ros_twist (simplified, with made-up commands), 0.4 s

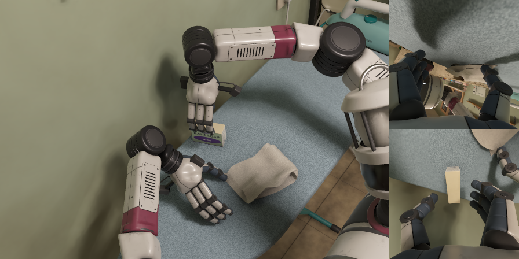R 717 -88 981, 0 1 -100, -41 91 1, 65, tips 0 -42 145, 23 41 147, 0 41 146, -23 40 146. L 568 48 910, -64 -30 -70, 59 -78 -21, 110, tips 0 65 145, 23 -63 147, 0 -63 147, -23 -63 147. Camera 191 434 1796, 49 -43 -76, -75 -65 -11

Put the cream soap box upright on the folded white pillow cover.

right_twist: {linear: {x: 0.010, y: -0.002, z: -0.002}, angular: {x: -0.02, y: 0.01, z: -0.05}}
right_gripper: {position: 0.066}
right_thumb: {thumb_x: 0.000, thumb_y: 0.000, thumb_z: 0.000}
right_index: {index_x: 0.000, index_y: 0.000, index_z: 0.000}
right_middle: {middle_x: 0.000, middle_y: 0.000, middle_z: 0.000}
right_ring: {ring_x: 0.000, ring_y: 0.000, ring_z: 0.000}
left_twist: {linear: {x: 0.000, y: 0.000, z: 0.000}, angular: {x: 0.00, y: 0.00, z: 0.00}}
left_gripper: {position: 0.110}
left_thumb: {thumb_x: 0.000, thumb_y: 0.000, thumb_z: 0.000}
left_index: {index_x: 0.000, index_y: 0.000, index_z: 0.000}
left_middle: {middle_x: 0.000, middle_y: 0.000, middle_z: 0.000}
left_ring: {ring_x: 0.000, ring_y: 0.000, ring_z: 0.000}
